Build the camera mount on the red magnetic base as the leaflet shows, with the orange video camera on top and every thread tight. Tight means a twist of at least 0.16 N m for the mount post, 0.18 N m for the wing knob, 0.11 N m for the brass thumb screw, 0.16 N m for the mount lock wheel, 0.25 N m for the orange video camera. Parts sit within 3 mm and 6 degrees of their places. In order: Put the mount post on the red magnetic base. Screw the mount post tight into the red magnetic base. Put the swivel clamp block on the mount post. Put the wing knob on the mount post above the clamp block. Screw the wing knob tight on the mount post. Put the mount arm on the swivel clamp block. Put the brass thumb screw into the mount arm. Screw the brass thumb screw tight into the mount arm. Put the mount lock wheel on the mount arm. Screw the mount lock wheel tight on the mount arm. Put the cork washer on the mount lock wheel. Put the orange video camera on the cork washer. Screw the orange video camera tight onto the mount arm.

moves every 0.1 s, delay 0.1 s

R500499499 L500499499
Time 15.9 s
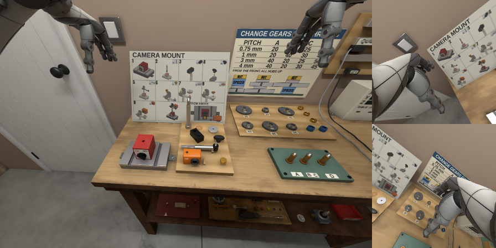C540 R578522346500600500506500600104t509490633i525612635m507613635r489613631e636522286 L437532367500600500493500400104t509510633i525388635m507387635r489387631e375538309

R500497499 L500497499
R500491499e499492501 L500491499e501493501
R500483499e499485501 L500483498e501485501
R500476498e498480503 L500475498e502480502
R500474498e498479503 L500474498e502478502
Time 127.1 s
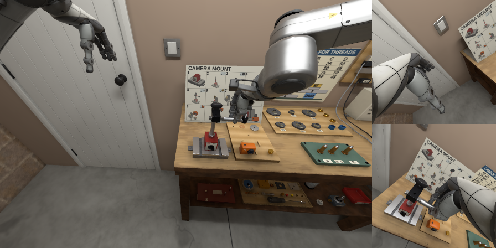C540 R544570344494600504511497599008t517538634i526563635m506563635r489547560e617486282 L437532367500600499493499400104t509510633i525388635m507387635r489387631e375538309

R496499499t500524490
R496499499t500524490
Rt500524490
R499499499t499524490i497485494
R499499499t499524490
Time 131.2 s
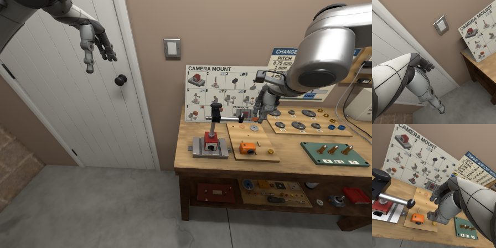C540 R567570345496600503534499594031t515527634i526574635m507574635r489543571e628491271 L437532367500600499493499400104t509510633i525388635m507387635r489387631e375538309

R537545499498523498500
R534545499499522497500
R530544499499519497500
R526540499499516498500
R521533499500512499500e496512517
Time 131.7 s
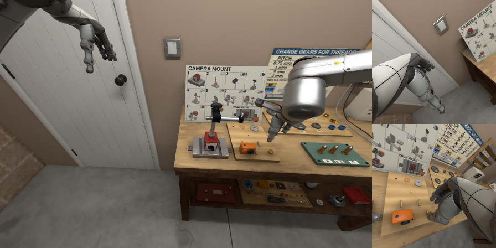C540 R586593344499600500567500574032t515527634i526575635m507575635r489544571e628497279 L437532367500600499493499400104t509510633i525388635m507387635r489387631e375538309

R517527498500508499500
R511520498500505499500
R507514498
R503507499
hold
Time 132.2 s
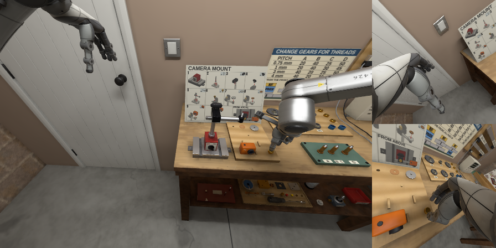C540 R593605344500600500575500566032t515527634i526575635m507575635r489544571e628502284 L437532367500600499493499400104t509510633i525388635m507387635r489387631e375538309

R500499499
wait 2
R500502499
R500505499
R500508500
R500510500500501500500
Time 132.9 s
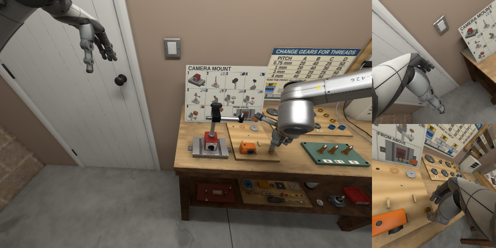C540 R593607344500600500575500566032t515527634i526575635m507575635r489544571e628503285 L437532367500600499493499400104t509510633i525388635m507387635r489387631e375538309

R499511499
R499510499t500502500i500498500m500499500
R500508499t501505500i500495500m500496500
R500506499i500495500m500492500
R500503499t501504500i500495500m500496500
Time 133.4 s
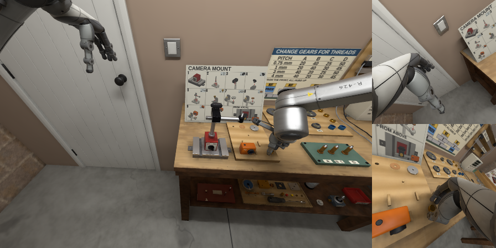C540 R592612344500600500575500566028t515529634i526572635m507573635r489544571e627506289 L437532367500600499493499400104t509510633i525388635m507387635r489387631e375538309

Rt501503500i500495500m500496500
Rt500503500i500495500m500496500
Rt501503500i500497500
Rt499500500m500501500
Rt501510497i499496498m500497498r500500499
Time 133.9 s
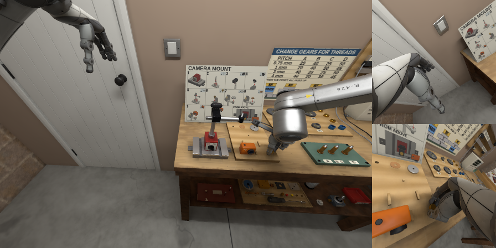C540 R592613344500600500575500566016t516533634i526565636m507566635r489544571e627507289 L437532367500600499493499400104t509510633i525388635m507387635r489387631e375538309

Rt502519494i498491497m499492497r500500497
Rt502521492i498490496m499490495
Rt501520493m499489496r500500497
Rt501520493i499491497m500489495r500500497
R501498499t501518494r500500497
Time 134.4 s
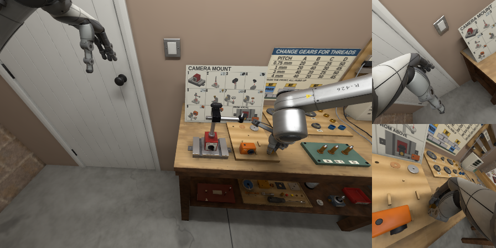C540 R592613344500600500575500566011t516537633i525562634m506566635r489544568e627507289 L437532367500600499493499400104t509510633i525388635m507387635r489387631e375538309

R501493499t501516495i499493498m500491496r500501497
R500486499t500515495i499495498r500501497
R497480500t500514496m499492497r500501497
R494476502t500513496r500501497e496487495
R490468504t500512496i499496499
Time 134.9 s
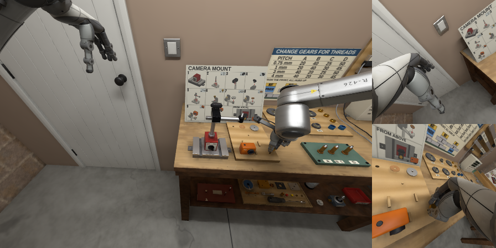C540 R592608344500600500575500566011t516536633i526561634m507566635r489545563e627504287 L437532367500600499493499400104t509510633i525388635m507387635r489387631e375538309

R486461506t500512496r500501499
R481455507500502500500t500512496m500493497r500501499
R476451508500505500500t500511497
R472450508500509500500t499511497e474476508
R468452507499512500500t499511497
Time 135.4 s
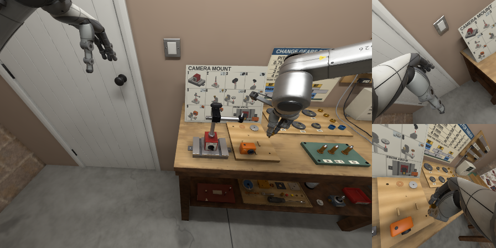C540 R584587348500600501578500563011t516537634i526562635m506566635r489546560e623495284 L437532367500600499493499400104t509510633i525388635m507387635r489387631e375538309

R463455506500514500500t499511497
R460459504500516500500t499511496
R456464501500516500500t499511496
R452469499499515500500t499511496e451484519
R450477496499515500500t499511497e449487518
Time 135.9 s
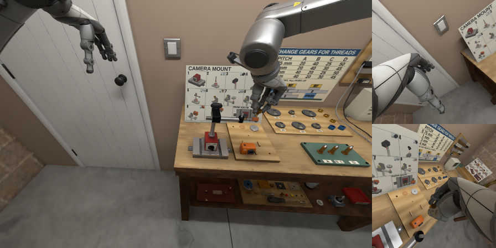C540 R564565351500600501591500540011t516536633i526561635m506566635r489546560e604484291 L437532367500600499493499400104t509510633i525388635m507387635r489387631e375538309

R450484493500513500500t499511497
R454492491500510500500t499511497
R459496490500508500500t499511497
R467499490500505501500t498511497
R474501491500502501500t498511497
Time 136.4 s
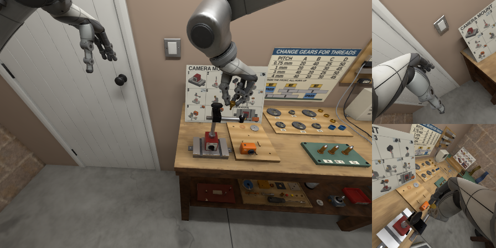C540 R538557348501600500598499519011t516536634i526561635m506566635r489546560e581479299 L437532367500600499493499400104t509510633i525388635m507387635r489387631e376538309

R483504493t498511497
R489505494t498511496
Rt498511496e493500502
R499500498t498511497
Rt498510497
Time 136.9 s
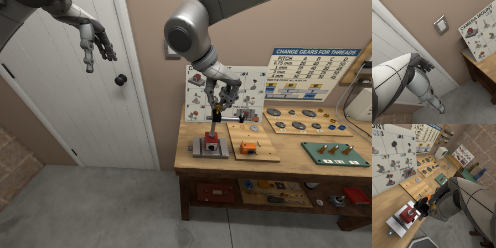C540 R529559345500600500598500517011t516536634i526561635m506566635r489546560e573479301 L437532367500600499493499400104t509510633i525388635m507387635r489387631e376538309

Rt498511497
Rt498511497
Rt498511497
R503500499t498511497
Rt497511496
R502499499t497511496
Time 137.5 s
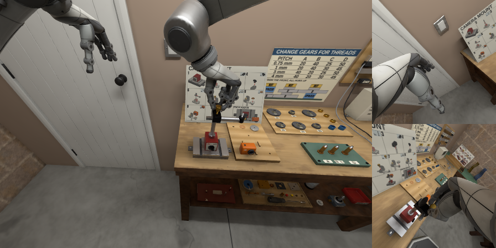C540 R529559345500600500598500518011t516536634i526561635m506566635r489546560e573479301 L437532367500600499493499400104t509510633i525388635m507387635r489387631e376538309

Rt497511496
Rt497510497
Rt497510497
R501500499t497510497
R501502500t497511497
R501503500t497511497
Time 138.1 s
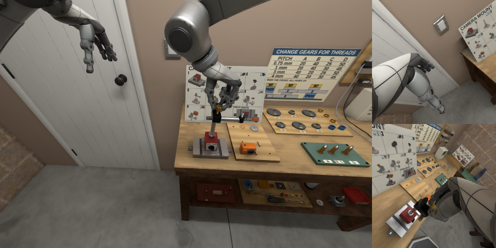C540 R529559346500600500598500518011t516536634i526561635m506566635r489546560e573479301 L437532367500600499493499400104t509510633i525388635m507387635r489387631e375538309

R501503499t497511497
R501502499t497511497
R501502499t497511497
R501502499t496511496
R501502499t496511496m501493497
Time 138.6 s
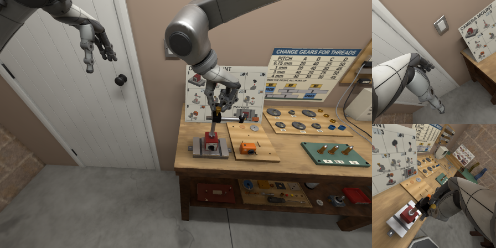C540 R529561346500600500598500518011t516536634i526561635m506566635r489546560e573480302 L437532367500600499493499400104t509510633i525388635m507387635r489387631e375538309

Rt496511496
R501501499t496511497
Rt496511496i499497499
Rt496511496
R501501499t496511496
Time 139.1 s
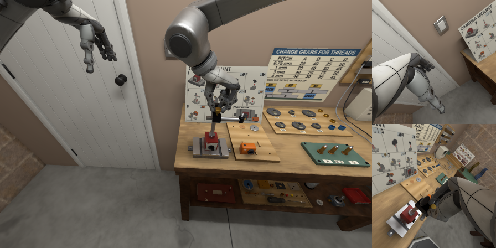C540 R529561346500600500598500518011t516536634i525561635m507566635r489546560e573480303 L437532367500600499493499400104t509510633i525388635m507387635r489387631e375538309

Rt496511496
R501501500t496511496
Rt496512496
R501499499t496512496i500498499
Rt496512497m499494498
Rt496512497
Rt496512497
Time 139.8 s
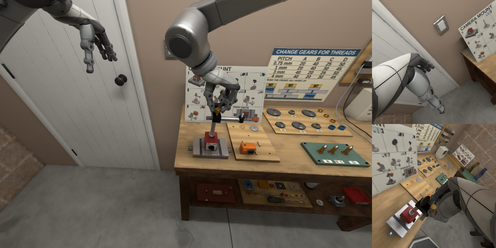C540 R529562346500600500598500517011t516535634i525560634m507565635r489546560e573480303 L437532367500600499493499400104t509510633i525388635m507387635r489387631e375538309

Rt496512496
Rt496512496
R501499499501501500500t496512496
R501499499501509500500t496512496
R502499500500520500500t496512496m500493497
R502500500500531500500t496511496
R502500499500540500500t496512496
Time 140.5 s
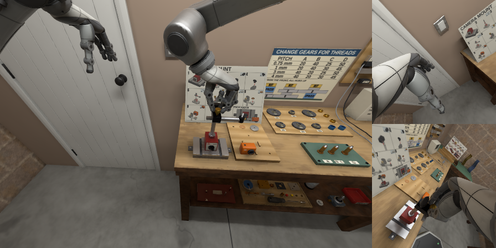C540 R529562346500600500600500497011t516536634i526561634m507565635r489546560e571481304 L437532367500600499493499400104t509510633i525388635m507387635r489387631e376538309

R502500499500544501500t496512496e492514512
R502500499500545501500t496512496
R502499499500539500500t496511496
R502500499500531500500t495511496
R502500499500519500500t495511497
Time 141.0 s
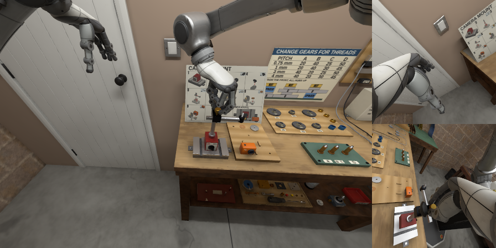C540 R529562346501600500572500430011t516536633i526561634m507566635r489546560e569487309 L437532367500600499493499400104t509510633i525388635m507387635r489387631e376538309

R501499499500508501500t495511497
Rt495511497
Rt495511496
Rt496509497m500494497
R501500499t498504499i500499500m500497499
R500500499500498500500t500499500i500501500m499500500
R500500499500490500500m500501500e493498500
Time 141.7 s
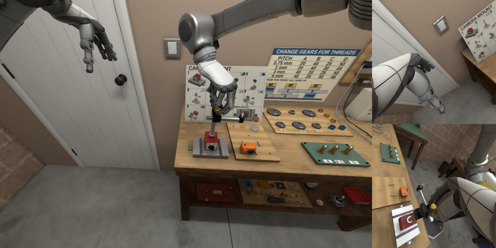C540 R529562346500600500563500422012t516536634i526561634m507566635r489546560e570489310 L437532367500600499493499400104t509510633i525388635m507387635r489387631e376538309

R500500499500479500500t500499500i500501500
R499500498500464500500t500498500i500501500m500501500
R499499498500451500500t500497500i500502500m500502500e498489491
R500499498500444500500i500502500m500502500
R501498498500444500500t500500501i499503501m500500501r500497508e513485486
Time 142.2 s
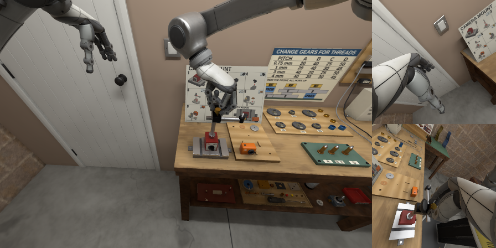C540 R529562346500600500593500462017t516533634i526564635m507569635r489546560e568485307 L437532367500600499493499400104t509510633i525388635m507387635r489387631e376538309

R501498498501462500500t500503501m500496501r500497511
R501498498t501504500m500496500
R501500499500507500500t501506498i500495499m500496498
R501500500500521500500t501512496i499492498m500495497r500501498
R501500499500536500500t501513496i499492498m499494497r500500497
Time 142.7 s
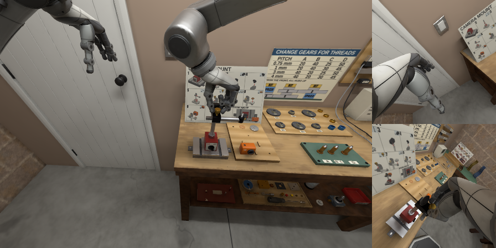C540 R529562346500600500599500511015t516535634i525566635m507566635r489543571e572481304 L437532367500600499493499400104t509510633i525388635m507387635r489387631e375538309

R502499499500549500500t501516495i499493498m499492497r500500497e488515514
R502499499500556500500t501516495i499492497r500500497
R502499499500556500500t501514496i499493498m500493498
R502499499500538500500t500505498i499497499m500497499r500500499
Rt500499500i500501500m500500499r500500502
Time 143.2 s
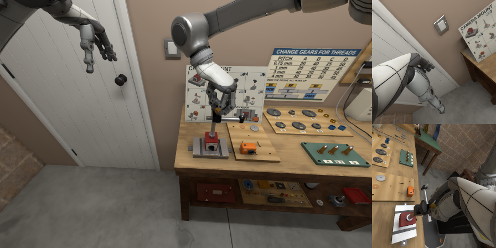C540 R529562345501600500573500432011t516537634i526563635m506566635r489544566e569488310 L437532367500600499493499400104t509510633i525388635m507387635r489387631e376538309

R501499498500494501500t500499500m500501500e496499500
R500499499500480501500t500499500i500501500m500501500
R500499498500464500500t500499500i500501500m500501500
R501499498500451500500t500498500i500502500m500502500e498488491
R501499498500444500500i499502500m500502500
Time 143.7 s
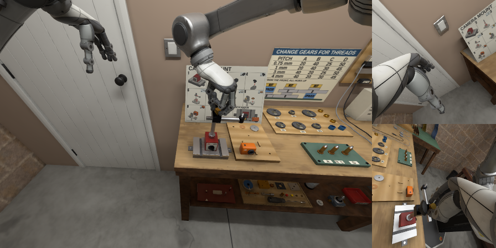C540 R529562345500600500583500445016t516534634i526565635m506568635r489544568e569487309 L437532367500600499493499400104t509510633i525388635m507387635r489387631e375538309

R501498498501444500500i500499500m501500500r500500503
R501499498501462500500t500501500i500501500
Rt500506499i500497499m500497499r500500502
R501499499500507500500t501516495i499493497m499493497r500500498e494501501
R500499500500521500500t503526491i498488496m499489495r500500497
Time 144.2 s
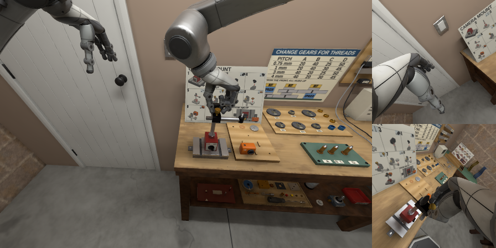C540 R529562346500600500599500516017t516534634i525566635m507568635r489544571e573481304 L437532367500600499493499400104t509510633i525388635m507387635r489387631e375538309

R501499500500536500500t503528488i498487495m499489495r500500497
R503499499500549500500t502526489m500489495r500500497
R503500499500556500500t502525490r500500497e493517515
R503499499500557500500t502521492i498489496m500491496
R502499499500539500500t501509498i499496499m499496499r500500501
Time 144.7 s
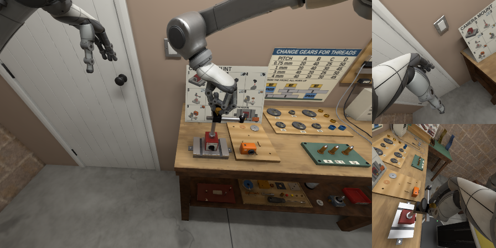C540 R529562345500600500586500449011t517538633i526564634m507565634r489544566e569486308 L437532367500600499493499400104t509510633i525388635m507387635r489387631e376538309

Rt500500499i500501500m499500500r500500502
R502499499500494500500t500500499m500501500
R501500499500480500500t500500499i500501500
R500500498500464501500i500501500m500501500e494491494
R501499498500451501500t500499500i500501500m500501500
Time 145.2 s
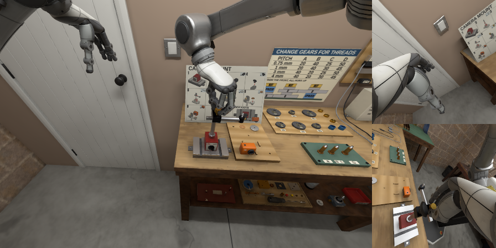C540 R529562345500600500574499433014t516535633i526565634m506567634r489544567e569488310 L437532367500600499493499400104t509510633i525388635m507387635r489387631e375538309

R501498497501444500500i500501500
R501498498501445500500t499496501i500502501m501501501r500500504e512486486
R501498498501462500500i500499501m501498501
Rt500500501i500501500m500501500
R501500500500507500500t501514497i499494498m499495498r500500499
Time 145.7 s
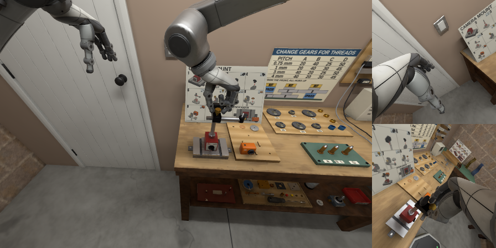C540 R529562346500600500599500514019t516532634i526567635m507568635r489544570e573481303 L437532367500600499493499400104t509510633i525388635m507387635r489387631e375538309

R500500500500522500500t500500501i500499500m500500501r500500501
R501500499500537500500t500501500i500501501m500500501r500500501
R502500499500549500500t501512496i499496499m500495498r500500499e487515515
R502500499500556500500t502524491i498490496m499490495r500500497
R502500499500556500500t502522492i498490496m500490495
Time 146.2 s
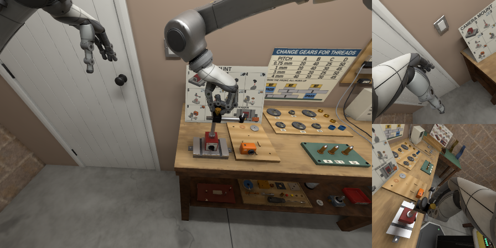C540 R529562345500600500594500467014t516536634i526565635m507567635r489544571e569484307 L437532367500600499493499400104t509510633i525388635m507387635r489387631e376538309

R502499499499538500500t500507498i499497499m500496499r500500501e502512509
Rt499497501i500501501m500501501r500500503
R501499498500494500500i500502501m500502501
R501499499500480500500t500498500i500502500m500502500r500500501
R501499498500464501500t500498500i500502500m500502500
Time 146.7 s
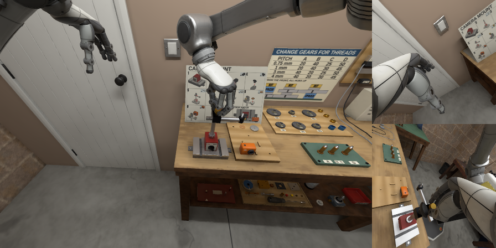C540 R529562345501600500567499426015t516535634i525566635m506567635r489544571e569488310 L437532367500600499493499400104t509510633i525388635m507387635r489387631e375538309

R501499498500451501500t500498500i500502500m500502500e499488490
R500499498501445500500
R500498498501444500500t500500501i500499500m500499500
R500498498501462500500t500503500i500497500m500495500
Rt500506499i500497499m500497499r500500499
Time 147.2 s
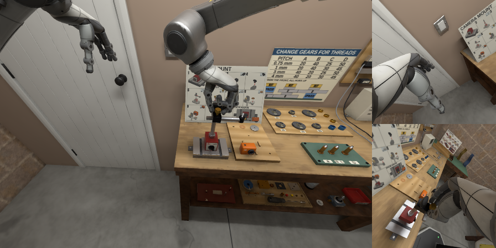C540 R529562346500600500600500503020t516533634i525568635m506569635r489544571e572482305 L437532367500600499493499400104t509510633i525388635m507387635r489387631e376538309

R501499500500498500500t500501500i501500500m500499500r500499500
Rt500503499i500499499m500498499
Rt501510497i499496499m500495498r500500498
Rt502517495i499492498m500491497r500500497
Rt501514496i499494499m500492497r500500497
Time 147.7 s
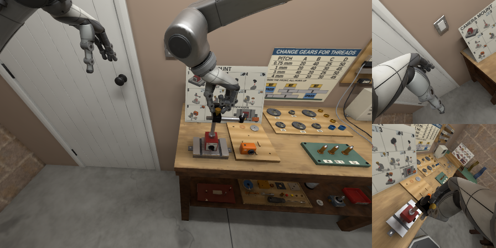C540 R529562346500600500599500516014t516536634i525565635m506567635r489543571e573481304 L437532367500600499493499400104t509510633i525388635m507387635r489387631e376538309

R501500498500509500500t501513496r500500497e493501502
R501500499500521500500t501511497i499497499m500494498r500500497
R501500499500536500500t500510497r500500497
R502500499500549500500t500510497r500501497
R502500499500556500500t500510497r500501497e493517515
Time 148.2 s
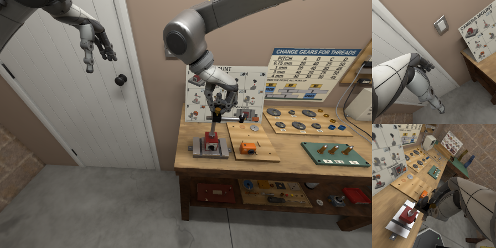C540 R529562346500600500599500486012t516537634i525564635m507566635r489543566e570483306 L437532367500600499493499400104t509510633i525388635m507387635r489387631e376538309

R502500499500555500500t500508498m500495498
R501500499500537500500t500503499i500499500m500498499r500499500
Rt500499500i500501500m499500500r500499502
R501500498500494501500m500501500
R501500498500479501500t500499500i500501500
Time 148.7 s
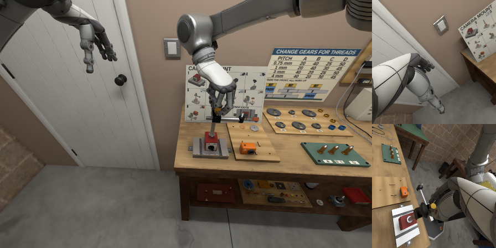C540 R528562345501600500564499423014t516536634i526565635m507567635r489543564e569489310 L437532367500600499493499400104t509510633i525388635m507387635r489387631e375538309

R500499498500464500500t500499500i500501500m500501500e494492494
R500499499500451500500t500498500i500502500m500502500
R500499498500444500500t500498500i500503500m500503500e504485487
R501498498501444500500t500501500i500500501m500498499r500500507
R502498498501462500500i500500501m500498499
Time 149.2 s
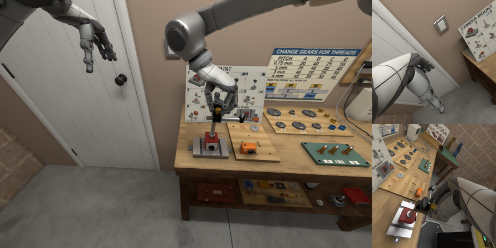C540 R529562345500600499598500482019t516533634i525568635m507570636r489543565e570484306 L437532367500600499493499400104t509510633i525388635m507387635r489387631e376538309

Rt501511497i499495498m500494498r500501503
R501500499500506500500t500499500i500497499m500499500r500501501
R500500500500521500500t500504499i500497499
R501499500500536500500t501515495i499493498m500495498r500500498
R502500499500549500500t503525491i498489496m499489495r500500497e486514514
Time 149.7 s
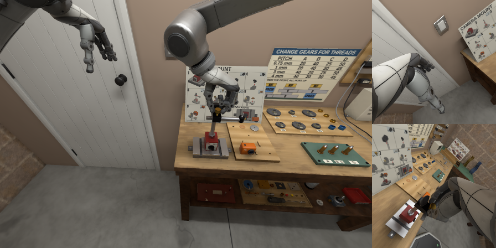C540 R529562346500600500600500502015t516534634i525565635m507567635r489544571e572482305 L437532367500600499493499400104t509510633i525388635m507387635r489387631e376538309

R502500499500556500500t502525490i498488496m499488494r500500497
R502499499500556500500t502520493i499491497m499490496r500500498
R502499498500538500500t500508498i499496499m500496499r500501500
Rt500499500i500501500m501500500r500500502
R501499498500493501500t500499500m501501500r500500502e496499500
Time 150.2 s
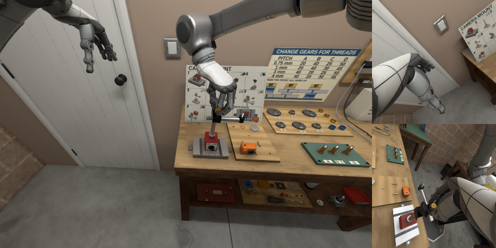C540 R529562345501600500565500424011t517538633i526563635m506566635r489544567e570489310 L437532367500600499493499400104t509510633i525388635m507387635r489387631e375538309

R500500498500479501500t500499500i500501500
R500500498500464500500t500499500i500501500m500501500
R501499499500450500500i499501500m500501500e498489491
R501499498500444500500i499501500
R501498497501444500500t500498501i500501501r500499502
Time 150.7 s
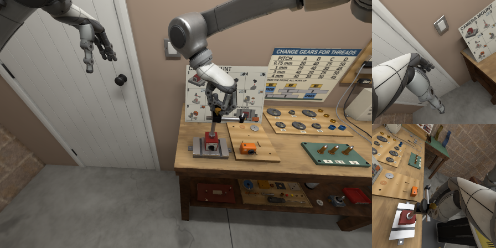C540 R529562345500600500593500462016t516535634i526566635m507568635r489544569e569485308 L437532367500600499493499400104t509510633i525388635m507387635r489387631e376538309

R501498498501461500500i501499501m500496501
R501498499501485499500t501508498i500497499m500496499r500500501
R500499500500507499500t502522493i498490496m500490496r500500497e492500502
R500500500500521500500t503527490i498488496m499489495
R501500500500536500500t502523492i499490497m499491496r500500497
